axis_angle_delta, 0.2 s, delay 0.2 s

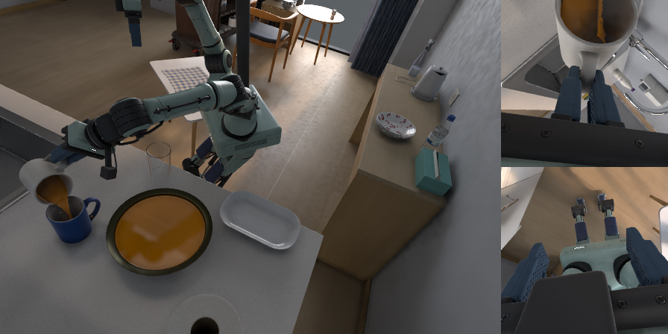R 297 22 279, 0 0 -100, 0 -100 0, 94. L 507 476 185, 73 -27 -63, 68 24 69, 14. Camera 340 1069 710, -35 -63 -70, -93 34 15

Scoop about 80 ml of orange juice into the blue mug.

right position: 0.0 0.0 0.0
left position: -0.9 1.5 0.5; rotation: -0.85 -0.52 -0.01 10.4; gripper: 0.0
